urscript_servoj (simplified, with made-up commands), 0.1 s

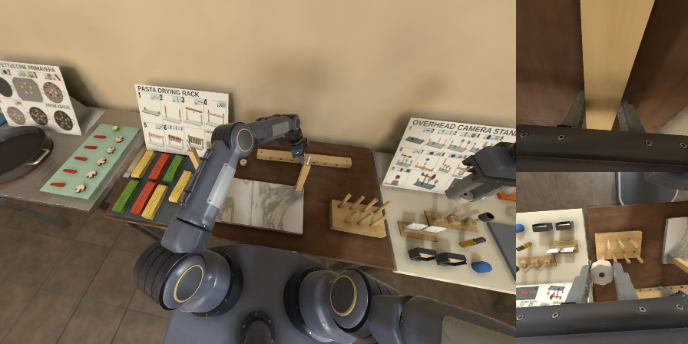R joints 12 -12 -3 96 -20 90 -17, 292 -391 373, 0 0 -100, -1 100 0, 31. L joints -15 83 10 41 -7 55 -69, 627 -115 20, 0 -42 -91, 100 2 0, 40. Torso joints 530. Base. Camera 43 9 731, 55 9 -83, 16 -99 0
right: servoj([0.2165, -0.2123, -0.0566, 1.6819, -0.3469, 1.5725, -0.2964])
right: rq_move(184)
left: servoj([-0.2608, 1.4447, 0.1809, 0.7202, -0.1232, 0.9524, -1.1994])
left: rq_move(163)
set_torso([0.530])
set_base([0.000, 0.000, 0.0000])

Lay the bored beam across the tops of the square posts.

right: servoj([0.2165, -0.2134, -0.0566, 1.6827, -0.3469, 1.5725, -0.2966])
right: rq_move(210)
left: servoj([-0.2709, 1.4041, 0.1822, 0.7374, -0.1218, 0.9730, -1.1860])
left: rq_move(188)
set_base([0.000, 0.000, 0.0002])
